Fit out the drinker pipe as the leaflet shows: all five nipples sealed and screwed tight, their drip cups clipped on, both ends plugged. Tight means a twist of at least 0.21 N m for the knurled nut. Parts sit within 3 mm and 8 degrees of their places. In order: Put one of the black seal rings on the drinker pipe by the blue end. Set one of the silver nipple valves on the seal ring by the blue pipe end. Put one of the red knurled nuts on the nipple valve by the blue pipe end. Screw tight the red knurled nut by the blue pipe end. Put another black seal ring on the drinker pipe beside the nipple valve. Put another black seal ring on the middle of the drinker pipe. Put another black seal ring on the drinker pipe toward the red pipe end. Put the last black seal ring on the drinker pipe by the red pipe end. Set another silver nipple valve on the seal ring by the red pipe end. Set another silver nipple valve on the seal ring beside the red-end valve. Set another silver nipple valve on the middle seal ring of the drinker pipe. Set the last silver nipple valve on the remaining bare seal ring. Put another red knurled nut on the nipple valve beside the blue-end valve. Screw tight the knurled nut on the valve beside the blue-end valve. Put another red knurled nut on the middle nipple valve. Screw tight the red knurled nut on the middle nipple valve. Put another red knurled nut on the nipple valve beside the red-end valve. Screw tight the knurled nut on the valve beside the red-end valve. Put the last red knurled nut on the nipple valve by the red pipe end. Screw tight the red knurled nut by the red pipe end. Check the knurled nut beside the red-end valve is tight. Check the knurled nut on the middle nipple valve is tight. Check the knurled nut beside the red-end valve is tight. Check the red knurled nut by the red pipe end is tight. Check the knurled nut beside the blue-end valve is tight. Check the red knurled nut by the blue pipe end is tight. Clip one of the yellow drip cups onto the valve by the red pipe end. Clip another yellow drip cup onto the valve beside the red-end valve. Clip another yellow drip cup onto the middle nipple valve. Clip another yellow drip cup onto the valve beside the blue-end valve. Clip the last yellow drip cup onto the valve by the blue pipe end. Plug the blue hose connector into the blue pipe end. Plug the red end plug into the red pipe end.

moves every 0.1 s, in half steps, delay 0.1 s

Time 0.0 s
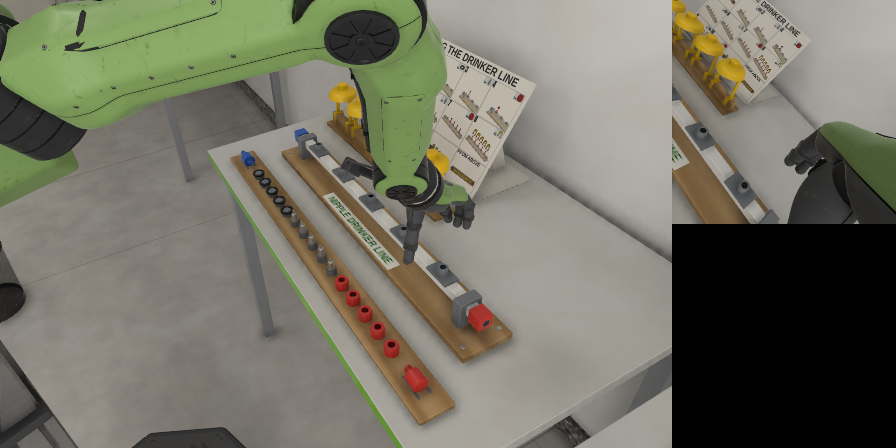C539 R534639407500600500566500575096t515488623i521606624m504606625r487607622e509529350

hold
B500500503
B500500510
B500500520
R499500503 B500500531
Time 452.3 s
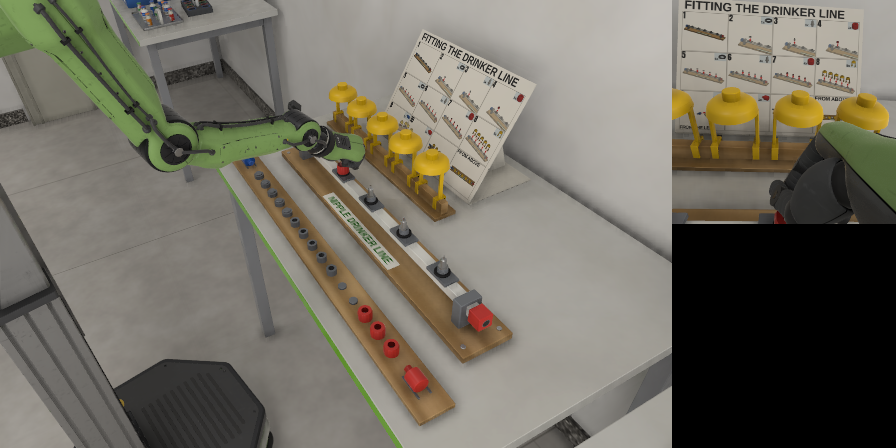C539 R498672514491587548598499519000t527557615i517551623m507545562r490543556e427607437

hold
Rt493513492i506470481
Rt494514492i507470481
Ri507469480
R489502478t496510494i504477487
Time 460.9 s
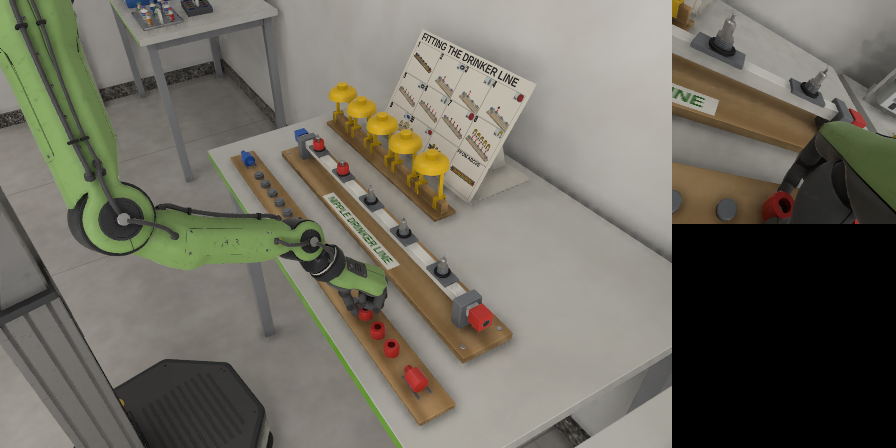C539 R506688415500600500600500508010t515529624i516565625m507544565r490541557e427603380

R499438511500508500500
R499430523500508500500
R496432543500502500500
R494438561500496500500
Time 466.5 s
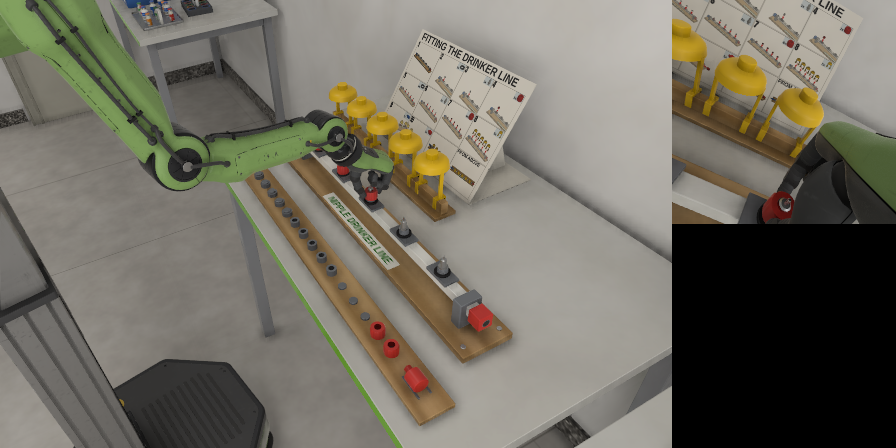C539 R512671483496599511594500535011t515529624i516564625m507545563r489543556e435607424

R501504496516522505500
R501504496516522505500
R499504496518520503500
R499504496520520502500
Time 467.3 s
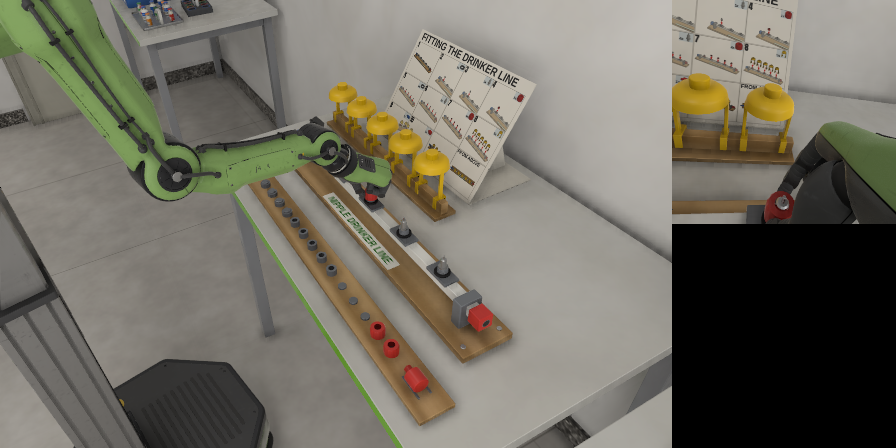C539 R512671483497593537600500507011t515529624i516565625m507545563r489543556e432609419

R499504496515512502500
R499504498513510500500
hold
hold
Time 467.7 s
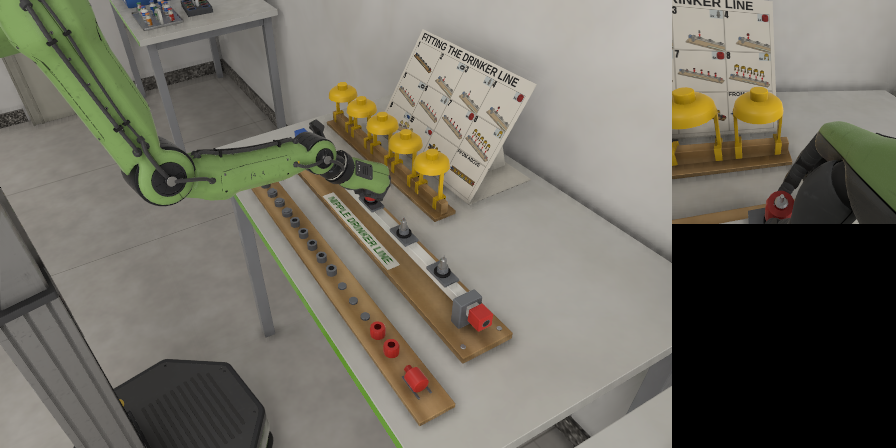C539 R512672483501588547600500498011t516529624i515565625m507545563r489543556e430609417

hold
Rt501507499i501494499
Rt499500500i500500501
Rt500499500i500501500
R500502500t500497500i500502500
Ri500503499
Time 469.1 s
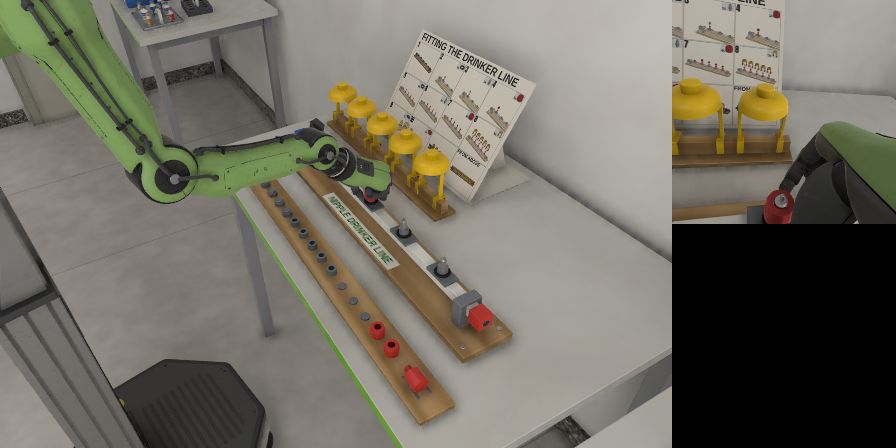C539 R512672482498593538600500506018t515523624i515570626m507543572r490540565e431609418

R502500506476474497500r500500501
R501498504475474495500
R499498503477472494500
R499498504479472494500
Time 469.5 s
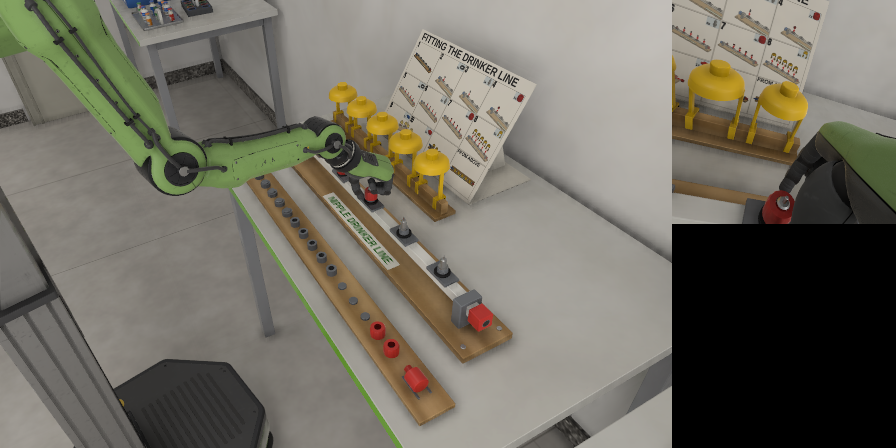C539 R512672482495598520597500524019t515523624i515571626m507543574r490540566e434608422

R499500504479472494500
R499500504481472493500
R497500505481470491500
R497500503482470491500
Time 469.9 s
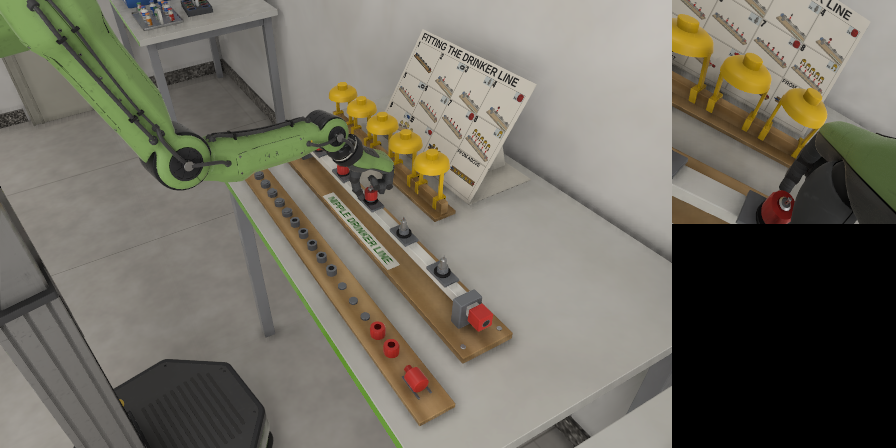C539 R512672483497600505590500543019t515523624i515571626m507543574r490540566e436607424

R497498503482470491500
R497498503484470488500
R497498505484470488500
R497500503486470488500
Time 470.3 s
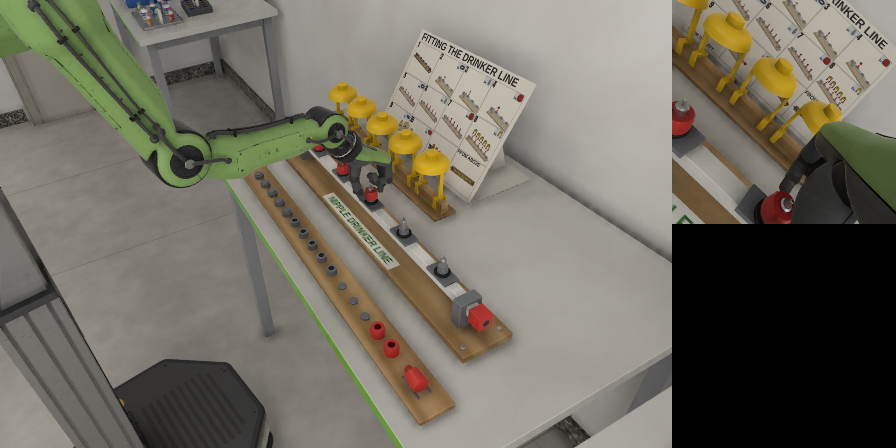C539 R512671483505600493579500561019t515523624i515571626m507543574r490540566e436607426

R497500503485472486500
R494502502487470485500
R494500502487472485500
R496500501486472483500
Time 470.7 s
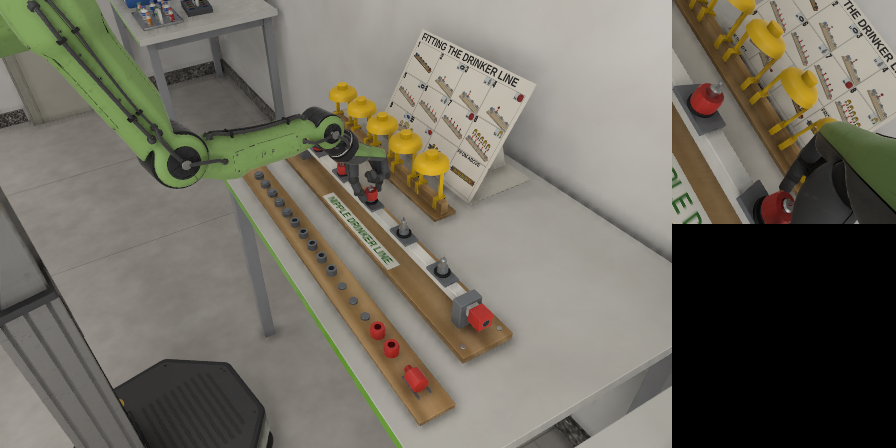C539 R512671483518597485564500576019t515523624i515571626m507543574r490540566e434608426

R496502501486472483500
R494504502488472481500
R494502502490472480500
R496502499489474478500
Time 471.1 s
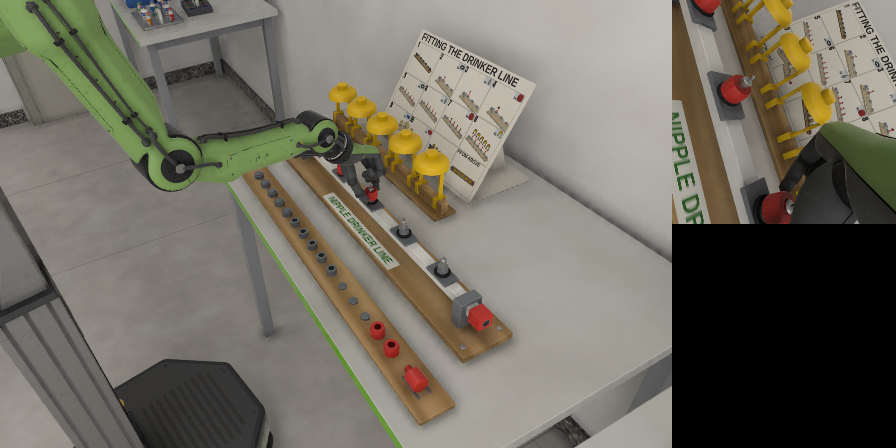C539 R512672483533592481548500588019t515523624i515571626m507543574r490540566e432608426

R496502499491474478500
R494502500491476478500
R496500499494480479500
R497502499495486485500
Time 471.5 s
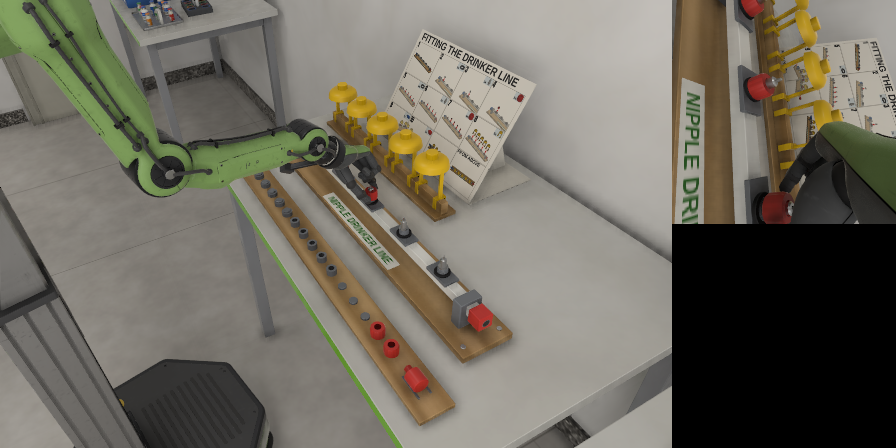C539 R512671483550585483532501595019t515523624i515571626m507543574r490540566e428610424

hold
R498500501499498498500
hold
R500500500
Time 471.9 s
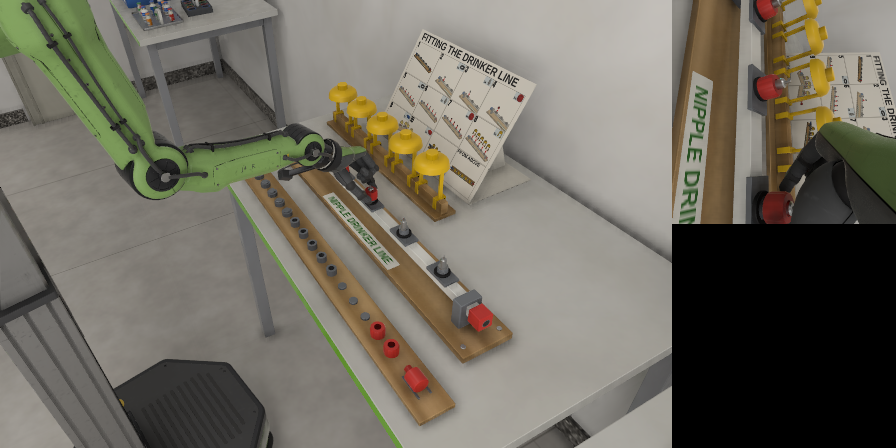C539 R512671483556582484527501596019t515523624i515571626m507543574r490540566e426610423

Rt500504500i500495500
hold
Rt500504500i500494500
Rt500503500i500499499
Rt500499500i500498499
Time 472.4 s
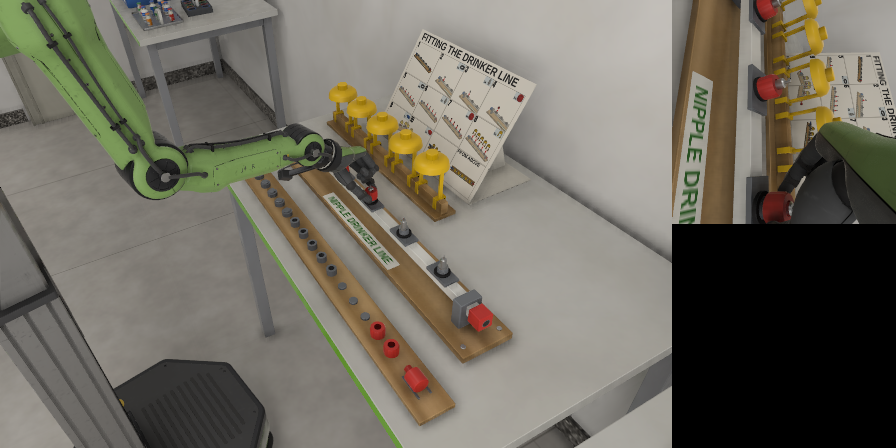C539 R512671483556582484528501596014t515527624i515568625m507543574r490540566e426610423

Rt500505499i500493498r500500499
Rt500510497i501487497m500500497r500500497
Rt501513497i502484496
R500500500501504504500m500500497r500500497
R502498499504510511500t501512497i502486496m500500497r500500497
R502498499505516517500m500500497
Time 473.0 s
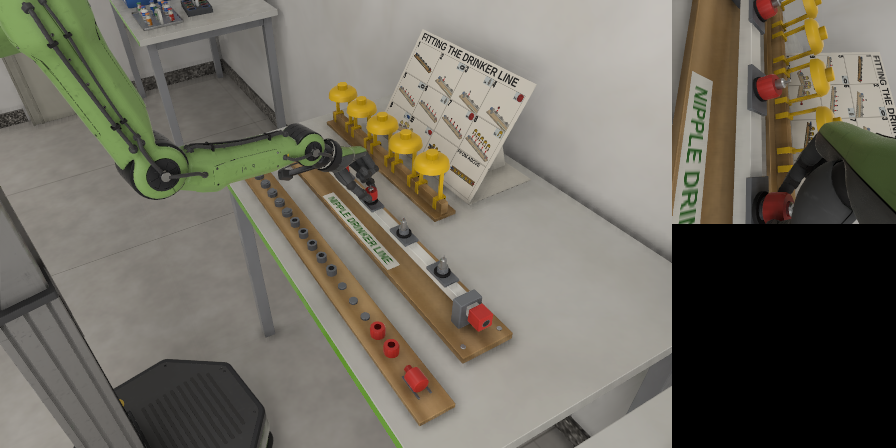C539 R512672483555582484528500596012t515528624i515565625m507543571r490540563e426610423

R504498499508520520500m500500497r500501497
R504498499509524522500m500500497r500501497
R504500499509524522500
R504500499510526520500m500500497r500501498
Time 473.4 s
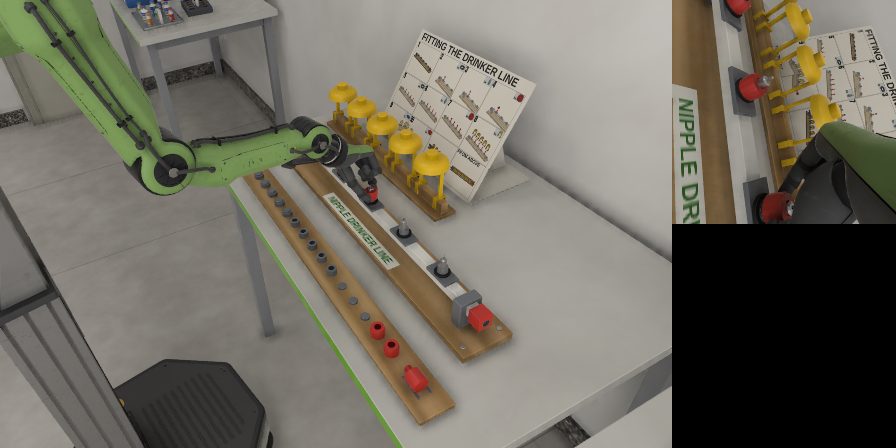C539 R512672483541589482541500591011t515528624i515565625m507543567r490541559e429609425

R504500499510526520500
R504500499510526518500
R504498499512526517500m500501499r500501499
R503498497513528515500
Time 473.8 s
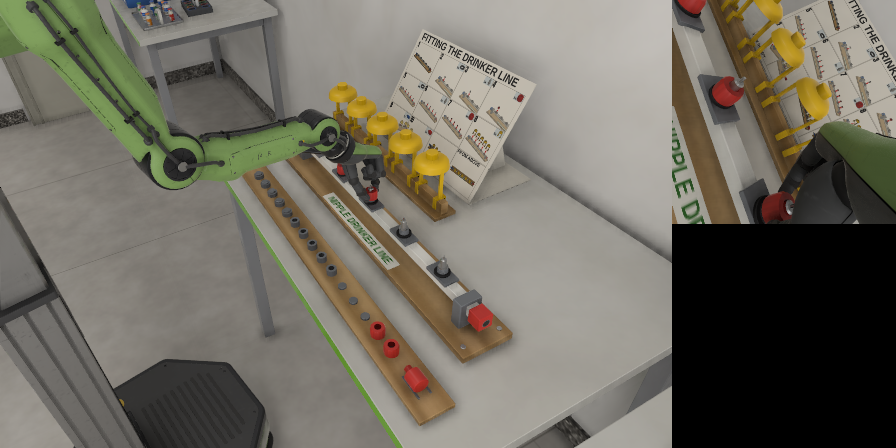C539 R512672483524595483557501582011t515528624i515565625m507543564r490542557e433608426

R503500497513528515500
R503500497513528515500m500501499
R501500497513528515500
R501500497514528512500
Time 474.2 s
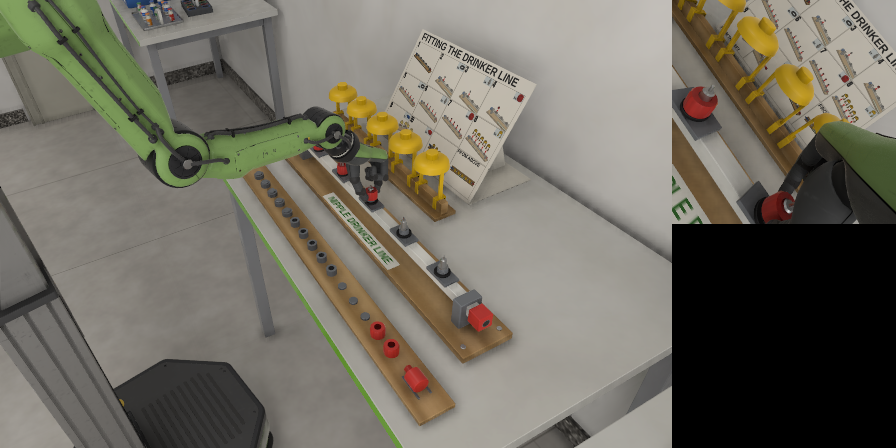C539 R512672483511599488572500570012t515528624i515565625m507544563r490543556e435607426

R501500497516528512500
R501500497516528510500
R503500497516528510500
R503500495516528510500
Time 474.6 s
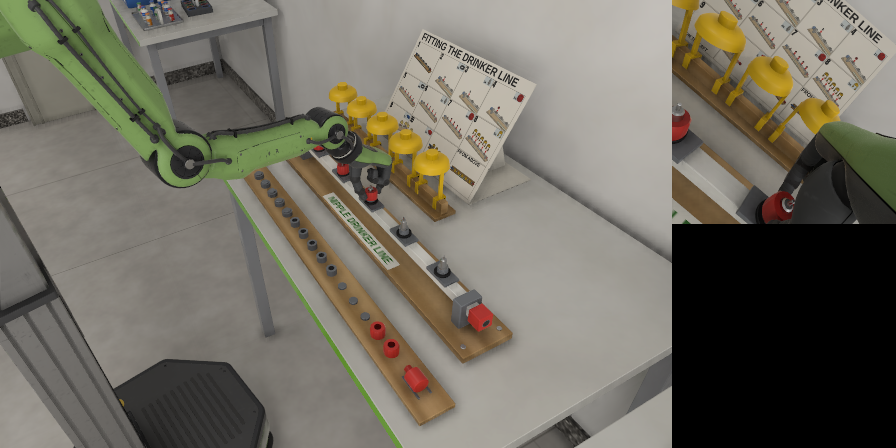C539 R512672483501600498584500554012t514528624i515565625m507545563r490543556e436607426

R501500496518528509500
R501500496517528507500
R501500496519526507500
R501500496521526506500
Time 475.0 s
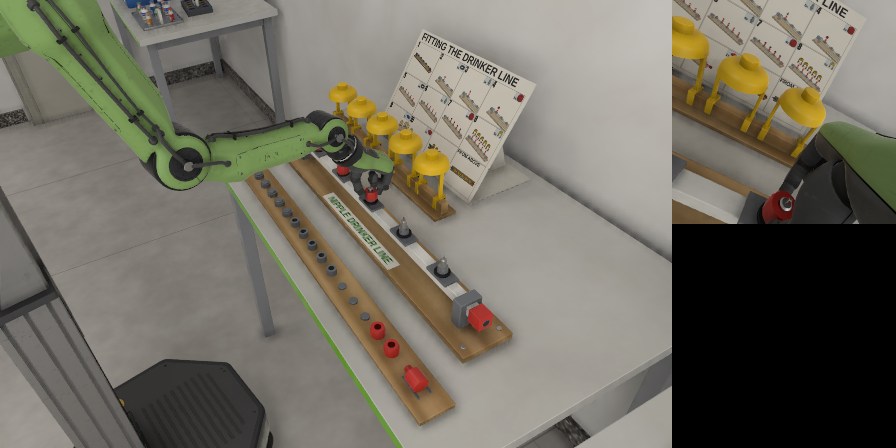C539 R512672483496599510593500536012t514528624i515565625m507545563r490543556e435607424

R499500496521526506500
R499500496523526506500
R499500496522524504500t503512497
R499500496524524503500
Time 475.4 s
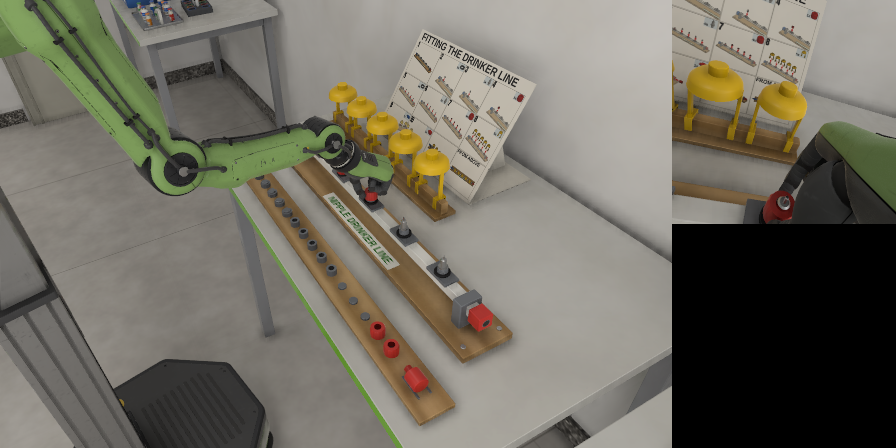C539 R512672483495597525598500518012t514528624i515565625m507545563r490543556e434608421

R499502496524524503500
R499502496523520501500
R499502496521516500500
R499500498515512500500
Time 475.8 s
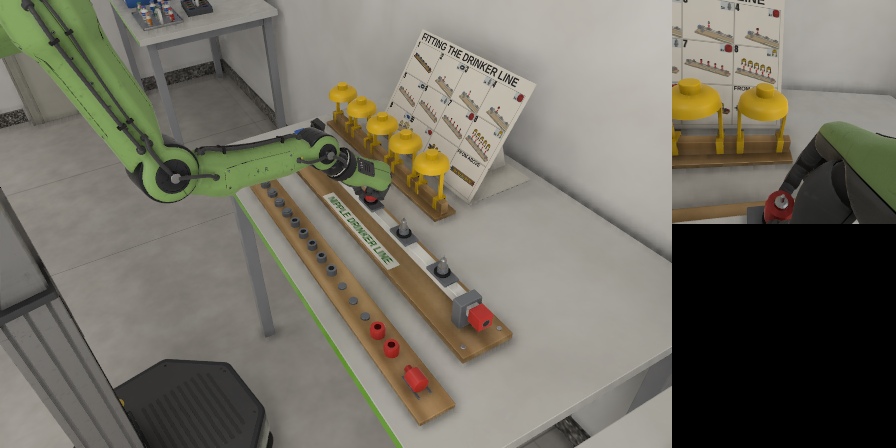C539 R512672482499591542600500502012t515528624i515565625m507545563r490543556e431609418

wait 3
Rt501507499i501494499
Rt500501500i500500501
Rt500499500i500501500
Rt500498500i500503500
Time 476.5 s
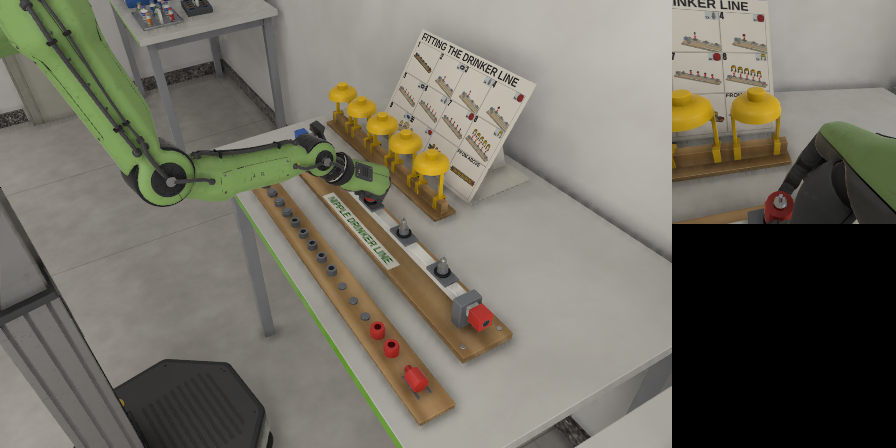C539 R512672482501588548600500497014t514527624i515566626m507545563r490543556e430609417

Rt500497499i500503499
Rt501498500
Rm500500501
Ri500501500m500499505r500498505
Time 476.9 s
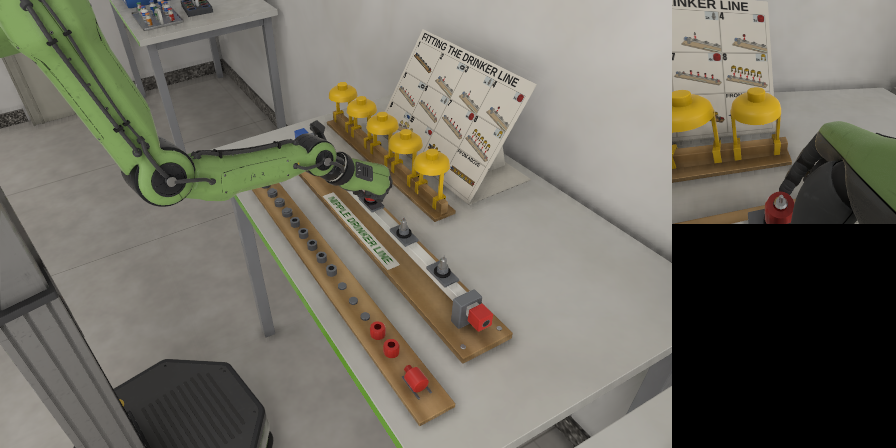C539 R512672483501588548600500497018t515524624i515569625m507545563r490543556e430609417

R498500501496496499500i500502500m500498507r500499505
R499500503485490500500t500499500i500502501m499498507r500499505
R501498504479482498500m499500506r500499505
R502498506475478499500r500499505
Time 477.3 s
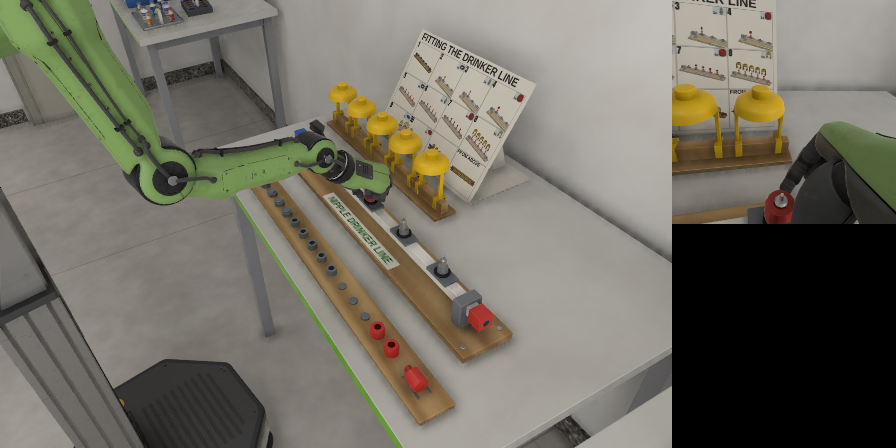C539 R512672482499591542600500502019t515523624i515571625m506543570r490541562e431609418

R502498506474476498500m500500502
R499498504474474498500m500500502
R499498504475472495500
R499498504477472494500m500501501
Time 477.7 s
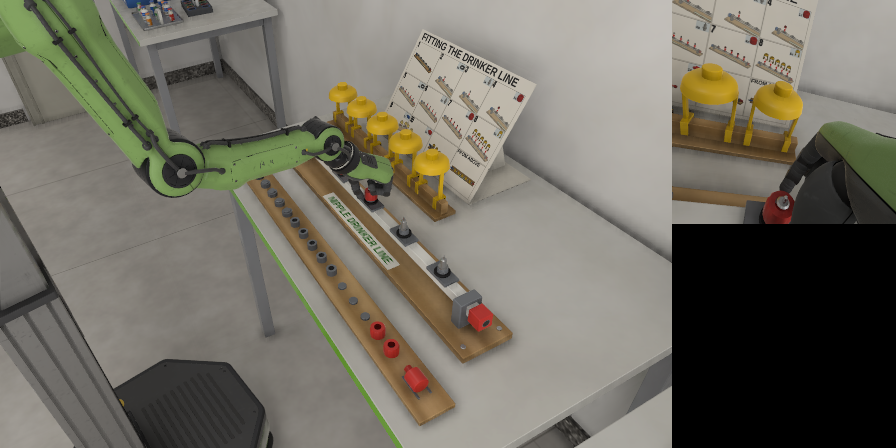C539 R512672482495597524598500519019t515523624i515571626m506543574r490540566e434608421

R499498504479472494500
R499498504479472494500
R497498505481472493500
R497500505481472491500
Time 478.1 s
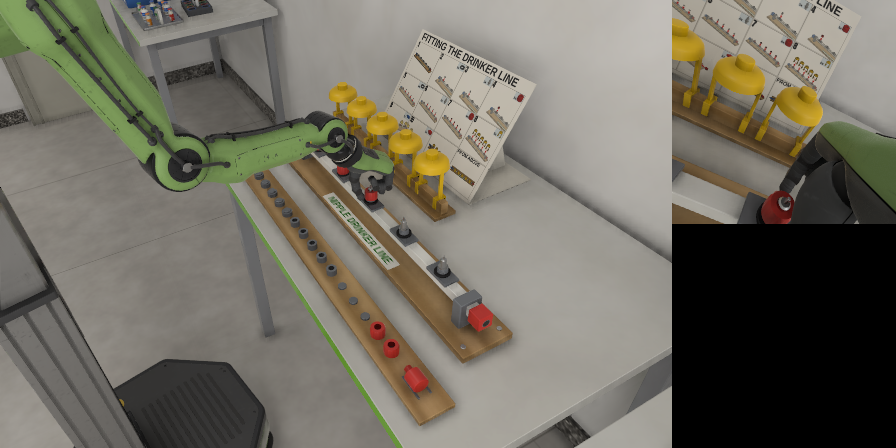C539 R512671483496600508592500539020t515523624i515571626m506544574r490540566e435607424

R499500504482470491500
R499498503482470489500
R497498503484470488500
R497500503484472488500
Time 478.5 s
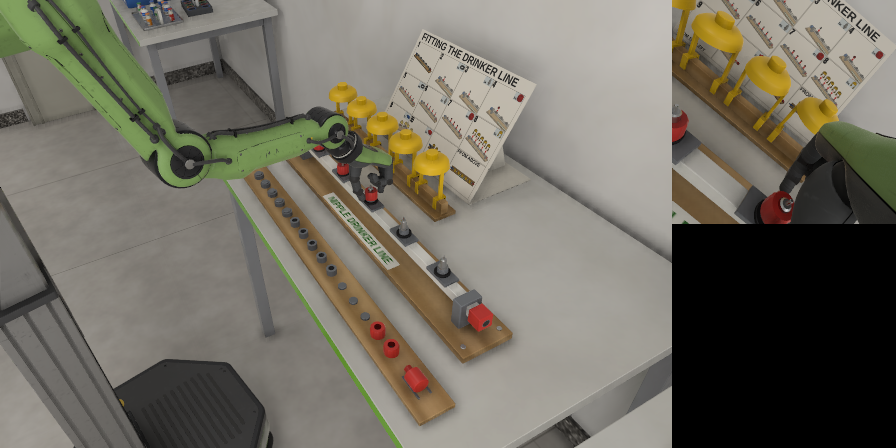C539 R512671483503600495582500557020t515523624i515571626m506544574r490540566e436607426

R497502503486472488500
R497502503485470486500
R494502502485470486500
R494498502487472485500
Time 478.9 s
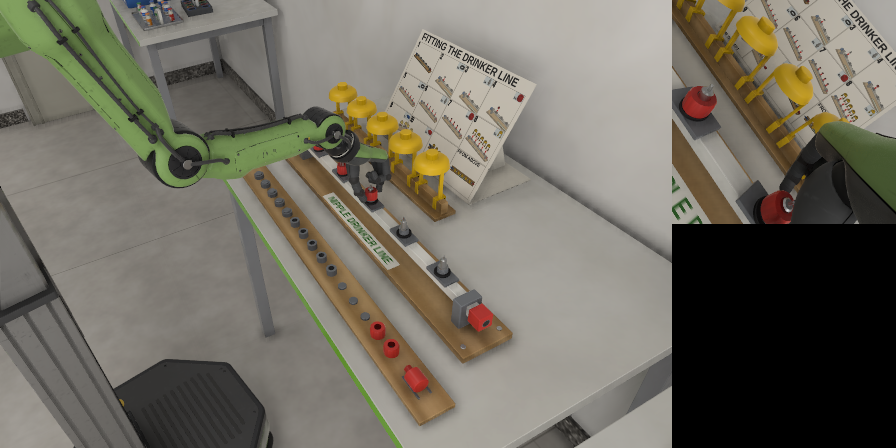C539 R512672483514598486568500573020t515523624i515571626m506544574r490540566e435607426

R496500501486472483500
R496500501488472483500
R496502499488472481500
R494502500490472480500
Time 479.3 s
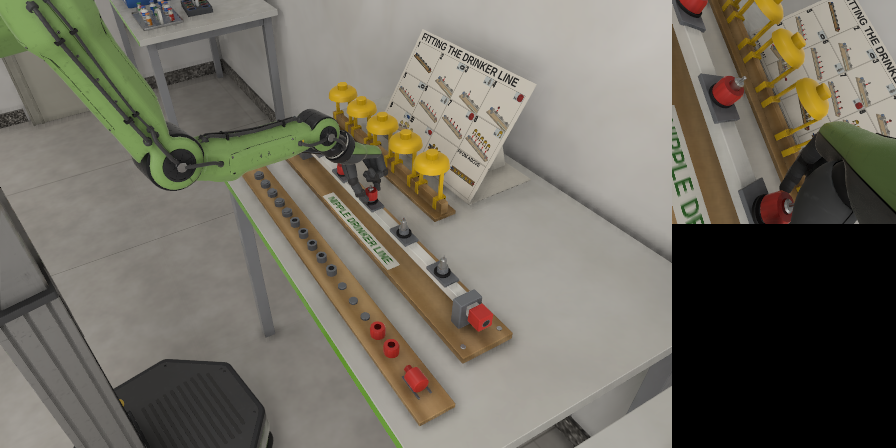C539 R512671483529594482552500585020t515523624i515571626m506544574r490540566e432608426

R494502500489474478500
R494502500491474478500
R496502499491476478500
R496502501492480480500
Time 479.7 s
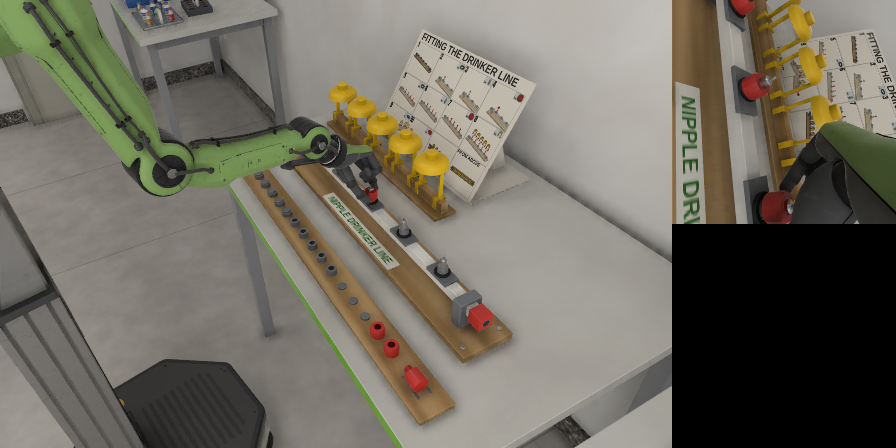C539 R512671483547587482535500594020t515523624i515571626m506544574r490540566e428609424

R498502501495486485500
hold
R499500498499498498500
R500500500
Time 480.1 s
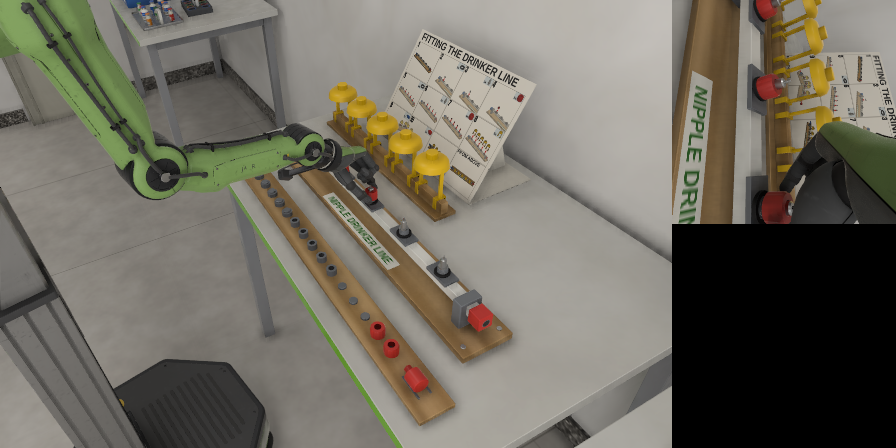C539 R512671483556582484528501596020t515523624i515571626m506544574r490540566e426610423

hold
Rt500505500i500493500
hold
Ri500493499
Rt500504500i500498499
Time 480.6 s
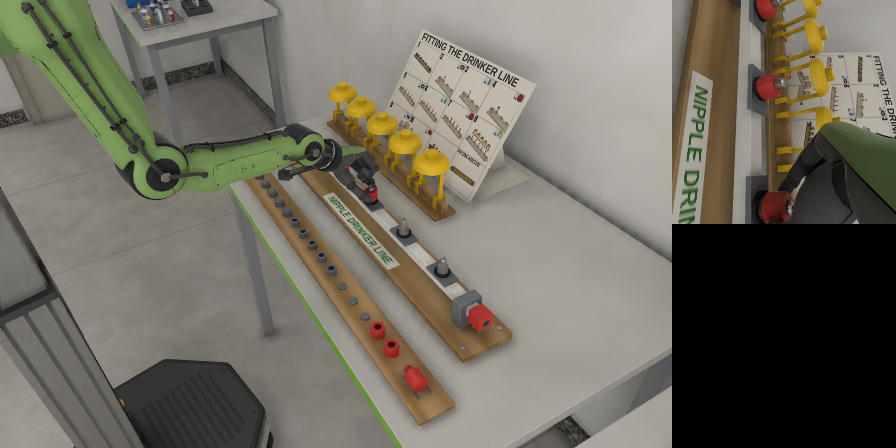C539 R512671483556581484527501596014t515526624i515567626m506544574r490540566e426610423

Rt500503499i501493498
Rt501508498i502488497m500500497r500500498
Rt501513496i502483495r500500497
Rm500500497
R499500498501504504500m500500497r500500497
R500498500504510511500t501513497m500500497r500500497
R502498499505516517500m500500497
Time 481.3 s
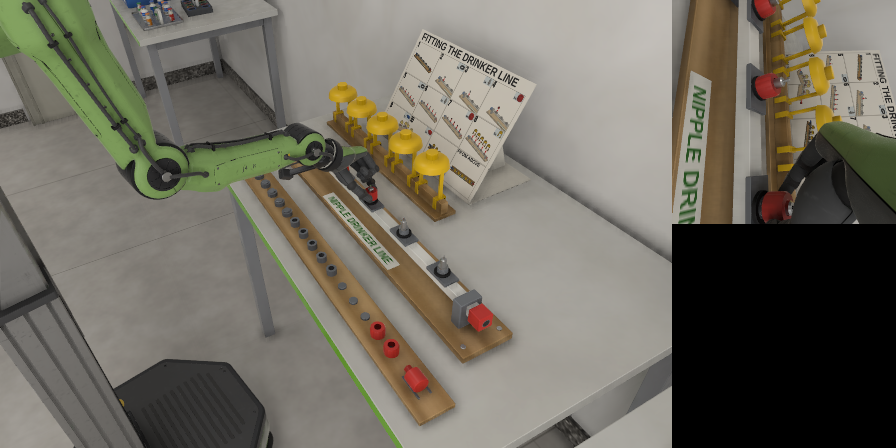C539 R512672483554583483529500596012t515528624i515565625m506544570r490540562e426610423

R502498499508520520500m500500497r500501497
R502498499509524522500
R504498499509524522500t502510497i502487496m500500497r500501497
R504498499510524520500t502512497i502485496m500500497
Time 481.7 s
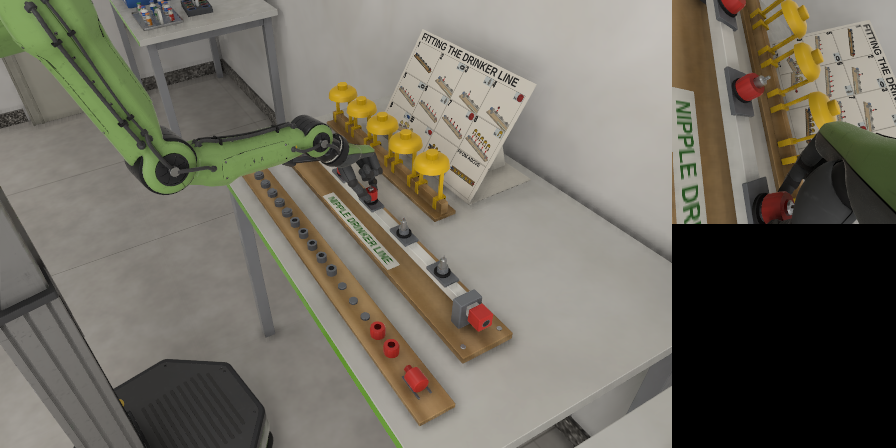C539 R512672483538590481543500590011t514528624i515565625m506544566r490541559e429609425

R504498499512526519500t502511497i502487497m500500497r500501498
R504498499512526517500t503509498i502489498m500501498
R504498499512526517500t503508498i502490497r500501499
R504500499512528517500t503505499i501493498
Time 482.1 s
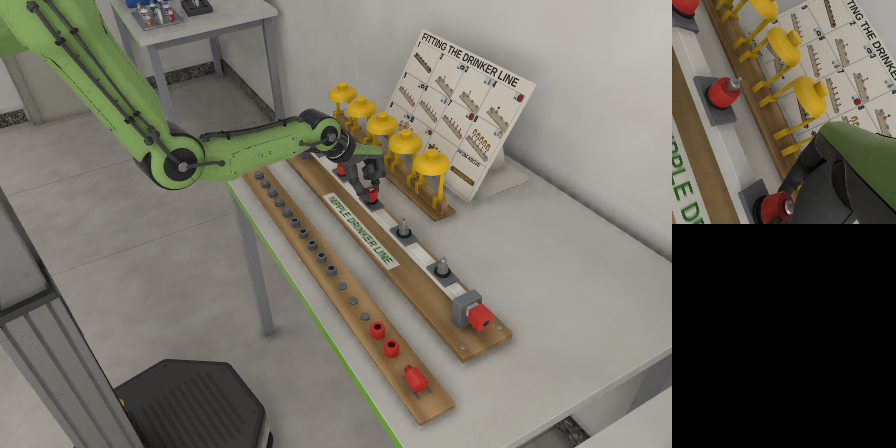C539 R512671483523596483559500581012t514528624i515565626m507545563r490542556e433608426

R503500497513528515500t502505499m500500501r500500501
R503500497513528515500
R501500497514528512500t502506499m500500502
R501500497514528512500t502508498i501491498m500500501
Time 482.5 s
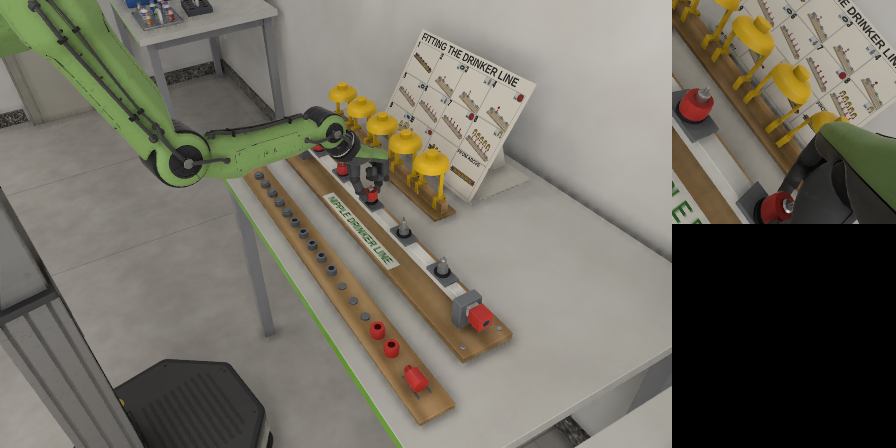C539 R512672483509599489574501568013t514527624i515565625m507545564r490543557e435607426

R501500497514528512500t502506499i500494499
R501500497516528512500i500492499
R501500497516528510500t502505499i501493498
R501500496518528509500i501493498
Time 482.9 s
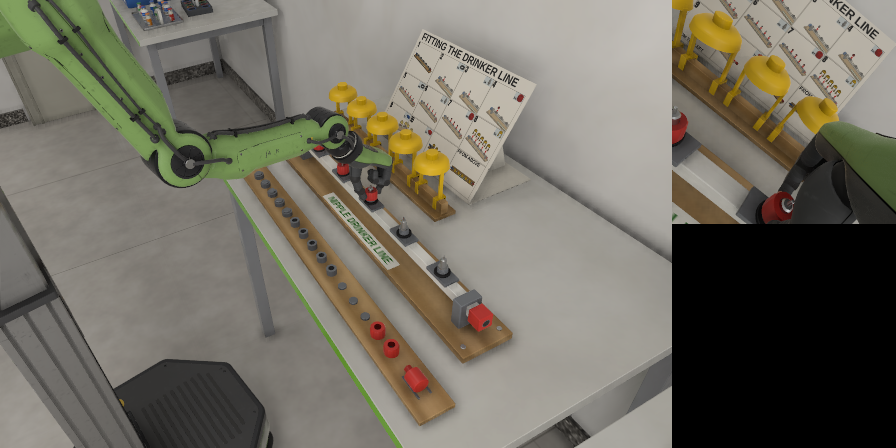C539 R512672483500600499586500552012t514528624i515565626m507545564r490543557e436607426

R501500496518528509500t502507499i501492498
R501500496517528507500t502508498i501490498
R501500496519526507500t503509498i502489497m500500499r500500499
R501500496519526507500t503505499i501493498
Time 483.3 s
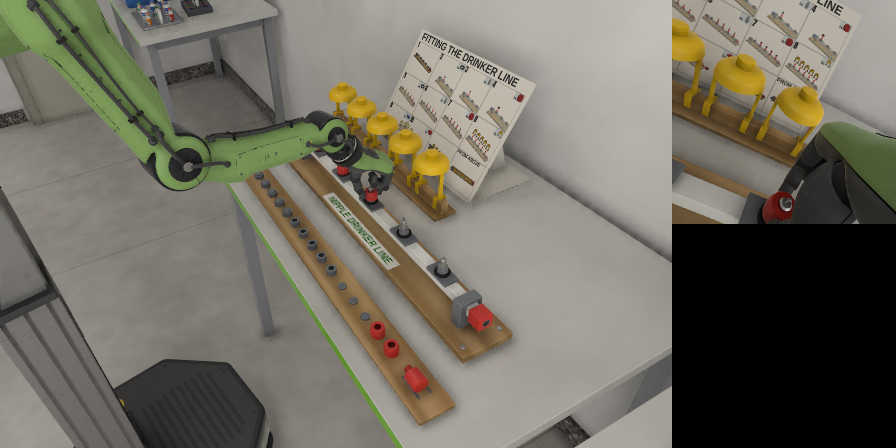C539 R512672483495599512594501534012t515528624i515565626m507545564r490543557e435607424

R501500496521526506500
R499500496522526504500t502506498i501492498r500500501
R499500496524524503500t502505499i501494499m500500501
R499500496524524503500
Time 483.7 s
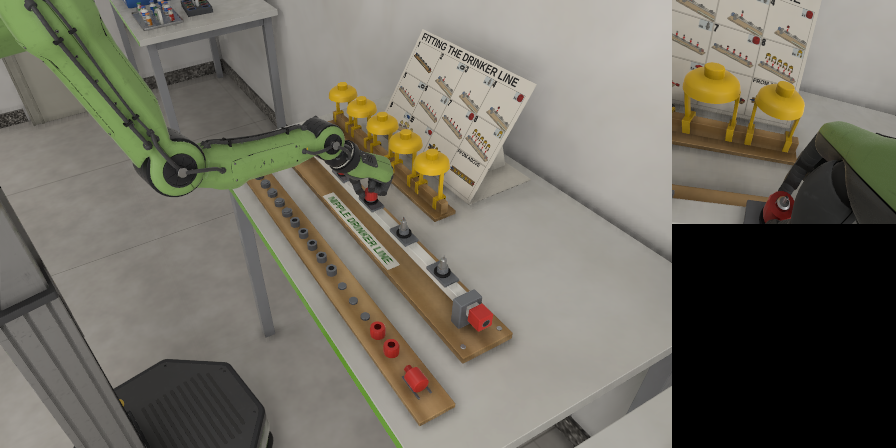C539 R512672483495596528599500516012t515528624i515565626m507545563r490543557e434608421

R499500496524524503500
R499502496523520501500m500500501
R499502496521516500500i500493498
R499500496515512500500
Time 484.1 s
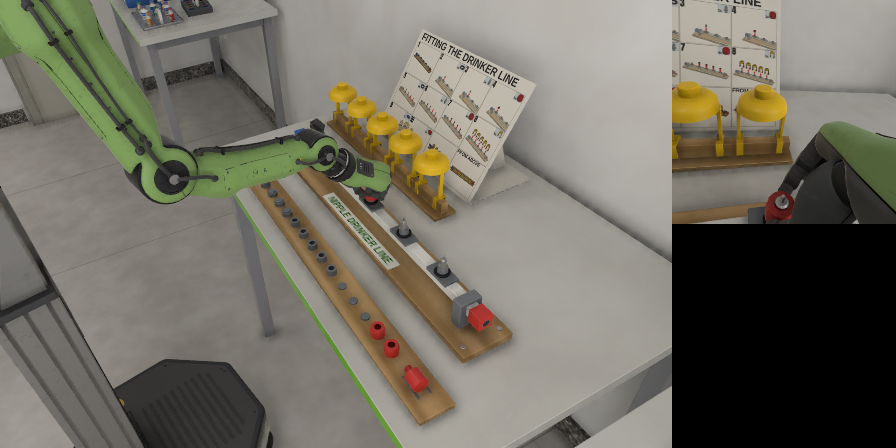C539 R512672483500590544600500501012t515528624i515565626m507545565r490543557e431609418

R499500498
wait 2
Rt501504499i501495499
Rt500501500i500498500
Rt500499500i500501500
Rt500498500i500502500
Rt500497500i500503500
Rt500496500i500504500
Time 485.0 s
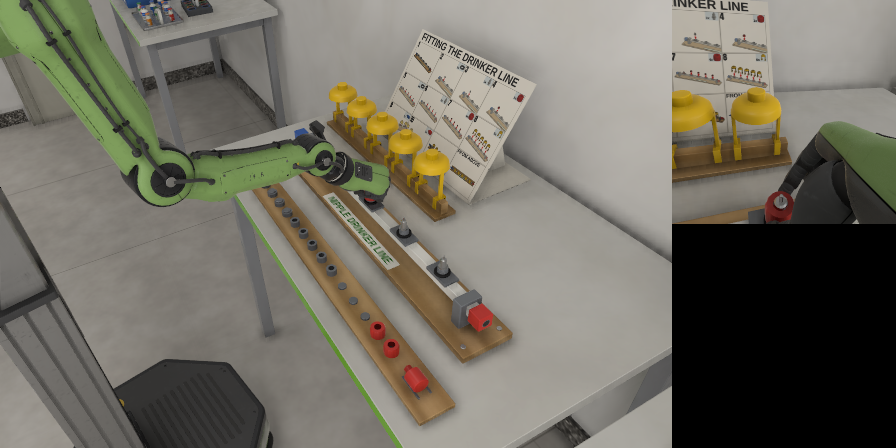C539 R512672482501588548600500497015t515526624i515566626m507545565r490543557e430609417

Rt500498500i500504500m500500502r500499502
Rm500499505r500499505
Rm500500506r500498506
R501500502491492499500m500500505r500499505
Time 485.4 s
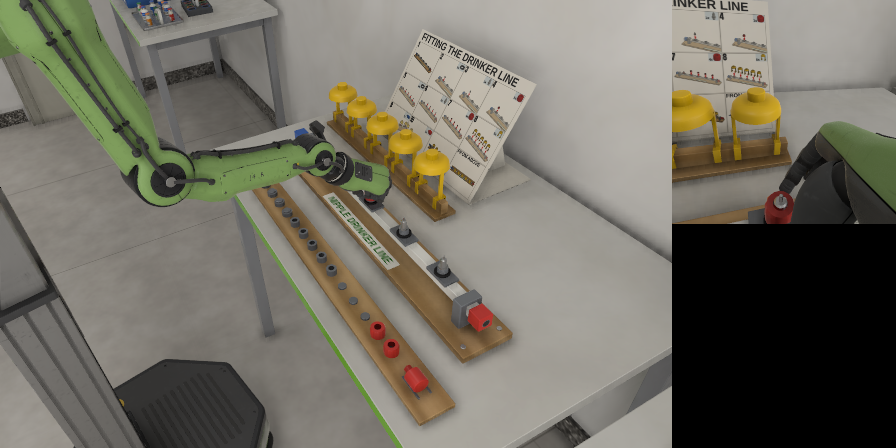C539 R512672482501588548600500497020t515523624i515571626m507544567r490542560e430609417

R501498504481484500500m500499504r500499504
R502496506475480499500m500499503
R502498506475478499500
R500498506474474498500
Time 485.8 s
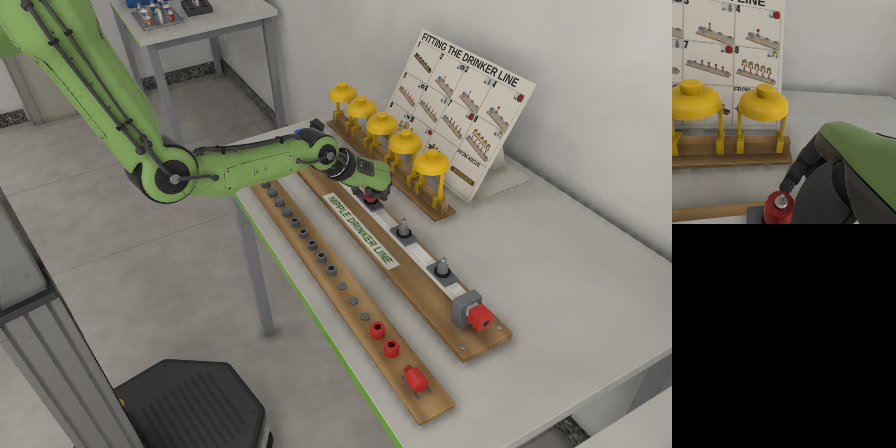C539 R512672482498593538600500506019t515523624i515571626m507543573r490540566e432609419

R499498504476474497500
R499498504477472494500
R499500504477472494500
R499498504479472494500
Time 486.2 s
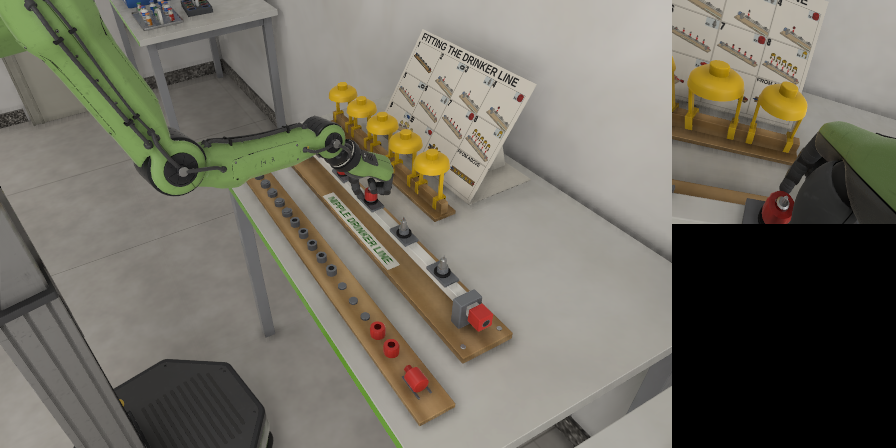C539 R512672482495598520597500524019t515523624i515571626m507543574r490540566e434608422

R499498504479472494500
R497500505481470491500
R499500504482470491500
R499500504482470491500
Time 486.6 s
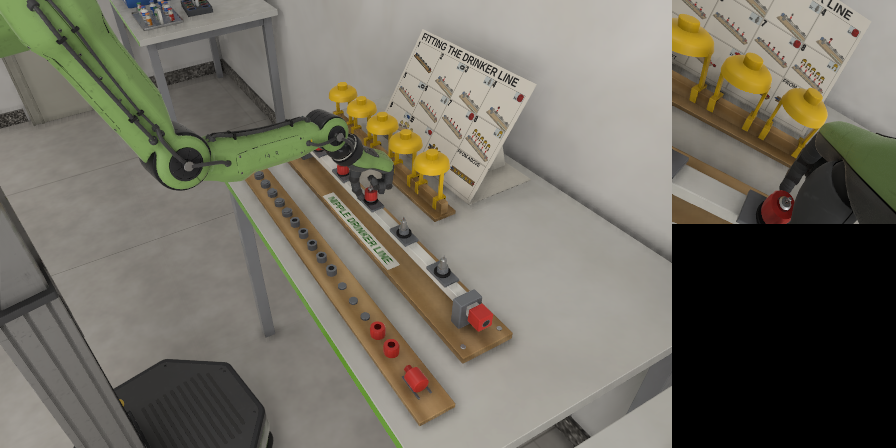C539 R512672483497600505590500543019t515523624i515571626m507543574r490540566e436607425

R497500503482470491500
R497500503484470488500
R497500503486470488500
R495500504486470488500
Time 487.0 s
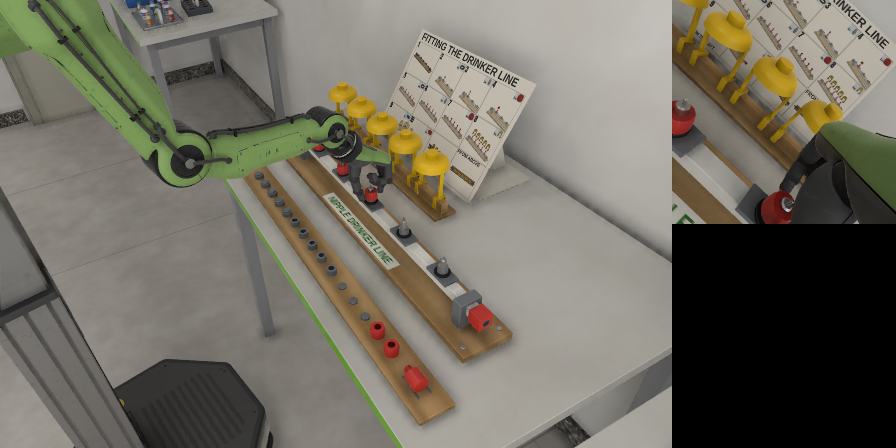C539 R512672483505600493579501561019t515523624i515571626m507543574r490540566e436607426

R495500504485470486500
R496500501487472485500
R496500501486472483500
R496500501488472483500
